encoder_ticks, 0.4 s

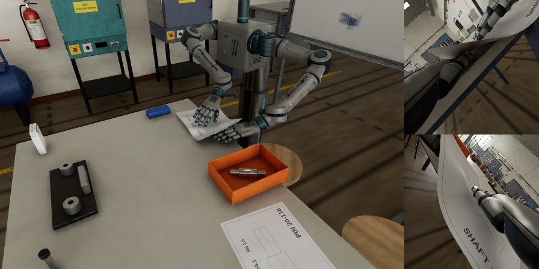R joints 98 -17 64 78 24 68 -106, 503 279 857, 30 4 -95, 85 45 28, 24, tips 55 104 74, 27 136 97, 4 150 97, -17 142 93, -40 120 81. L joints 97 99 61 96 -24 -32 -67, 507 449 841, 31 -16 -94, -83 43 -35, 26, tips 56 -104 74, 27 -141 91, 4 -150 97, -17 -142 92, -40 -120 81. Torso joints 773. Camera 1102 1032 1492, -48 -65 -59, -80 60 -2
3158,1852,2781,2934,2320,2827,839,24,55,104,74,27,136,97,4,150,97,-17,142,93,-40,120,81,3151,3169,2743,3136,1780,1680,1286,26,56,-104,74,27,-141,91,4,-150,97,-17,-142,92,-40,-120,81,773

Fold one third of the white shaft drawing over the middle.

3138,1830,2771,2899,2315,2820,844,25,55,104,74,27,140,93,4,150,97,-18,141,93,-40,120,81,3152,3169,2742,3135,1783,1679,1284,26,56,-104,74,27,-141,91,3,-150,97,-18,-143,92,-40,-120,81,773
